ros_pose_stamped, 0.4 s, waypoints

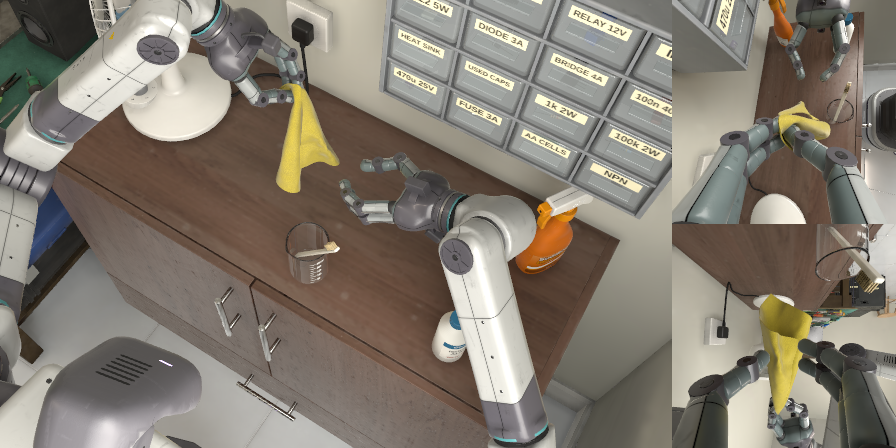R 627 56 1025, 8 92 -37, -100 5 -8, 30, tips 0 -24 146, 12 23 147, -12 23 147. L 640 185 1135, 31 -46 -83, -95 -8 -31, 0, tips 0 8 146, 12 -3 148, -12 -5 147. Camera 118 -215 1950, 41 25 -88, 53 -85 1
right_pose: {position: {x: 0.6273, y: 0.0560, z: 1.0249}, orientation: {x: -0.587, y: 0.585, z: 0.360, w: 0.429}}
right_gripper: {position: 0.0300}
right_thumb: {thumb_x: 0.0000, thumb_y: -0.0242, thumb_z: 0.1456}
right_index: {index_x: 0.0115, index_y: 0.0228, index_z: 0.1466}
right_middle: {middle_x: -0.0115, middle_y: 0.0230, middle_z: 0.1467}
left_pose: {position: {x: 0.6399, y: 0.1854, z: 1.1353}, orientation: {x: 0.677, y: -0.677, z: 0.285, w: 0.054}}
left_gripper: {position: 0.0000}
left_thumb: {thumb_x: 0.0000, thumb_y: 0.0081, thumb_z: 0.1464}
left_index: {index_x: 0.0115, index_y: -0.0028, index_z: 0.1478}
left_middle: {middle_x: -0.0115, middle_y: -0.0048, middle_z: 0.1472}

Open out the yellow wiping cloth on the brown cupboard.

right_pose: {position: {x: 0.6269, y: 0.0551, z: 1.0254}, orientation: {x: -0.587, y: 0.585, z: 0.360, w: 0.429}}
right_gripper: {position: 0.0295}
right_thumb: {thumb_x: 0.0000, thumb_y: -0.0243, thumb_z: 0.1456}
right_index: {index_x: 0.0115, index_y: 0.0229, index_z: 0.1467}
right_middle: {middle_x: -0.0115, middle_y: 0.0233, middle_z: 0.1467}
left_pose: {position: {x: 0.6400, y: 0.1862, z: 1.1351}, orientation: {x: 0.677, y: -0.677, z: 0.285, w: 0.054}}
left_thumb: {thumb_x: 0.0000, thumb_y: -0.0017, thumb_z: 0.1420}
left_index: {index_x: 0.0115, index_y: 0.0047, index_z: 0.1446}
left_middle: {middle_x: -0.0115, middle_y: 0.0012, middle_z: 0.1443}
